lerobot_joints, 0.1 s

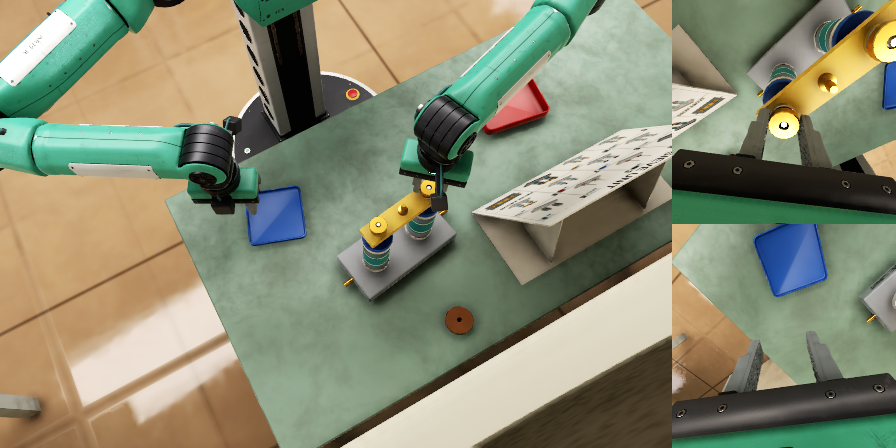R joints 75 74 -76 129 -94 92 86, 429 -337 241, -1 0 -100, 52 85 0, 47. L joints 87 15 -88 89 -93 91 -151, 583 -22 252, 0 0 -100, -71 -71 0, 31. Torso joints 652. Base. Camera 875 -342 1155, -33 15 -93, 51 86 -5
{"right_j1.pos": 74.5, "right_j2.pos": 73.6, "right_j3.pos": -76.4, "right_j4.pos": 129.2, "right_j5.pos": -93.9, "right_j6.pos": 91.8, "right_j7.pos": 86.5, "right_grip.pos": 43, "left_j1.pos": 87.2, "left_j2.pos": 14.5, "left_j3.pos": -87.8, "left_j4.pos": 89.2, "left_j5.pos": -92.7, "left_j6.pos": 91.3, "left_j7.pos": -150.6, "left_grip.pos": 29, "t1.pos": 651.7, "forward.pos": 0.0, "left.pos": 0.0, "turn_left.pos": 0.0}

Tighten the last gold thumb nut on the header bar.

{"right_j1.pos": 74.5, "right_j2.pos": 73.5, "right_j3.pos": -76.4, "right_j4.pos": 129.3, "right_j5.pos": -93.9, "right_j6.pos": 91.8, "right_j7.pos": 86.5, "right_grip.pos": 43, "left_j1.pos": 87.3, "left_j2.pos": 14.5, "left_j3.pos": -87.8, "left_j4.pos": 89.1, "left_j5.pos": -92.6, "left_j6.pos": 91.4, "left_j7.pos": -150.7, "left_grip.pos": 44, "t1.pos": 651.8, "forward.pos": -0.1, "left.pos": 0.0, "turn_left.pos": 0.0}
